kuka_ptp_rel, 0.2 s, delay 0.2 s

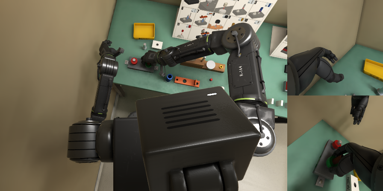R joints 81 13 -136 91 18 -15 75, 434 26 52, 0 0 -100, 40 91 0, 27, tips 10 20 104, 20 60 105, 6 59 105, -8 33 49, -18 33 45. L joints -6 13 -11 118 -11 -65 79, 493 200 145, 44 -38 -82, -66 -75 0, 44, tips 13 -11 104, 20 -68 105, 5 -67 105, -8 -34 55, -18 -33 51. Torso joints 905. Base. Camera 119 62 1004, 15 0 -99, -2 -100 0

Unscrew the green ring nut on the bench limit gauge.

R: PTP_REL {A1 -3.37, A2 -2.75, A3 3.20, A4 -11.46, A5 -17.68, A6 19.31, A7 -0.72}
R: GRIP(12.7)
R: SET_thumb({thumb_x -0.1, thumb_y -3.1, thumb_z 1.2})
R: SET_index({index_x -0.2, index_y 1.6, index_z 0.6})
R: SET_middle({middle_x 0.4, middle_y 1.9, middle_z 0.7})
R: SET_ring({ring_x -0.9, ring_y 1.2, ring_z -1.0})
R: SET_little({little_x -0.3, little_y 1.0, little_z -0.9})
L: PTP_REL {A1 -0.07, A2 0.02, A3 0.01, A4 0.10, A5 -0.01, A6 -0.01, A7 0.01}
L: GRIP(44.0)
